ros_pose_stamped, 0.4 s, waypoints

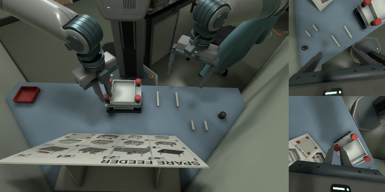R 611 -22 113, 0 0 -100, -74 67 0, 24. L 521 296 128, 0 0 -100, -46 -89 0, 128. Base. Camera 921 121 578, -56 1 -83, -1 100 2
right_pose: {position: {x: 0.6111, y: -0.0224, z: 0.1128}, orientation: {x: -0.405, y: 0.915, z: -0.001, w: 0.002}}
right_gripper: {position: 0.0235}
left_pose: {position: {x: 0.5208, y: 0.2958, z: 0.1279}, orientation: {x: 0.971, y: -0.237, z: -0.001, w: 0.002}}
left_gripper: {position: 0.1280}
base: {forward: 0.0000, left: 0.0000, turn_left: 0.000}

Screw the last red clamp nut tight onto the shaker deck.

right_pose: {position: {x: 0.6109, y: -0.0227, z: 0.1133}, orientation: {x: 0.115, y: 0.993, z: 0.000, w: 0.000}}
right_gripper: {position: 0.0000}
left_pose: {position: {x: 0.5205, y: 0.2953, z: 0.1283}, orientation: {x: 0.972, y: -0.237, z: -0.001, w: 0.002}}
base: {forward: 0.0001, left: 0.0000, turn_left: 0.000}
